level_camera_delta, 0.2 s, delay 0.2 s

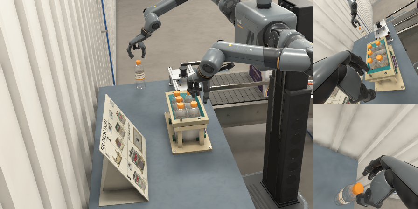R -178 869 2092, 0 100 0, -96 0 28, 48, tips 17 14 123, 27 79 124, 6 79 124, -13 40 67. L 115 775 1395, 0 100 1, 49 1 -87, 48, tips 17 -14 123, 26 -79 125, 6 -79 125, -13 -40 67. Base. Camera 1877, -4 50 87, 100 8 0

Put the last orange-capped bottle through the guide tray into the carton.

R503533500500500499501t500500500i500500500m500500500r500500500 L500500500500500500501t500500500i500500500m500501500r500500500 B500500500
